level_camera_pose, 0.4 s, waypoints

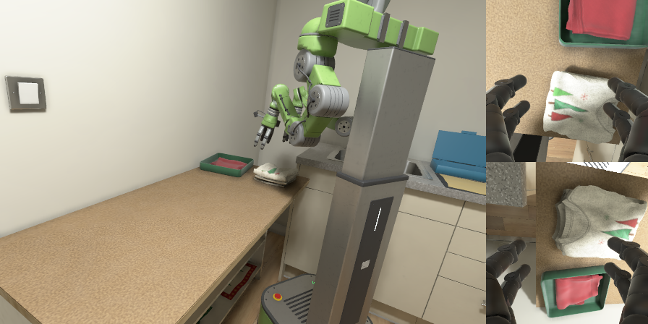R 282 254 1403, -12 99 -9, -32 -12 -94, 100, tips 18 -58 147, 18 58 147, -18 58 147, -18 -58 147. L 123 255 1270, -21 97 14, 32 -7 94, 99, tips 18 57 147, 18 -58 147, -18 -57 147, -18 57 147. Base. Camera 466, 3 28 96, 100 -10 0
R570563601488599491468488406100t500500500i500500500m500500500r500500500 L531564567479597514532493594099t500500500i500500500m500500500r500500500 B500500500

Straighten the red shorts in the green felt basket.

done
